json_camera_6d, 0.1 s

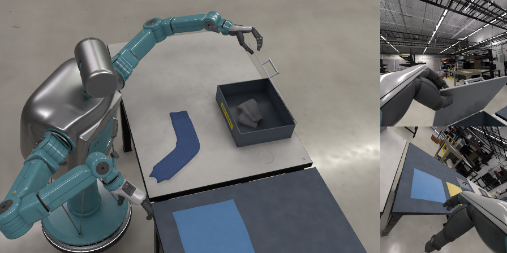R -181 268 1388, -6 67 74, 92 33 -22, 93, tips 15 -7 124, 22 101 125, 4 101 125. L 271 -324 1772, 47 88 2, -87 45 21, 16, tips 15 -31 125, 21 -62 125, 4 -62 125. Base. Camera 1379, 6 -66 -75
{"right": {"position": [-0.181, 0.268, 1.388], "rotation": [0.392, -0.669, 0.632, 0.918, 0.332, -0.218], "gripper": 0.093, "thumb": [0.015, -0.007, 0.124], "index": [0.022, 0.101, 0.125], "middle": [0.004, 0.101, 0.125]}, "left": {"position": [0.271, -0.324, 1.772], "rotation": [-0.178, 0.117, -0.977, -0.867, 0.452, 0.213], "gripper": 0.016, "thumb": [0.015, -0.031, 0.125], "index": [0.021, -0.062, 0.125], "middle": [0.004, -0.062, 0.125]}, "base": [0.000, 0.000, 0.000]}

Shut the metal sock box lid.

{"right": {"position": [-0.181, 0.268, 1.388], "rotation": [0.392, -0.669, 0.632, 0.918, 0.332, -0.218], "gripper": 0.093, "thumb": [0.015, -0.007, 0.124], "index": [0.021, 0.101, 0.125], "middle": [0.004, 0.100, 0.125]}, "left": {"position": [0.255, -0.316, 1.777], "rotation": [-0.223, 0.153, -0.963, -0.867, 0.421, 0.268], "gripper": 0.014, "thumb": [0.015, -0.032, 0.124], "index": [0.021, -0.063, 0.126], "middle": [0.004, -0.062, 0.125]}, "base": [0.000, 0.000, 0.000]}
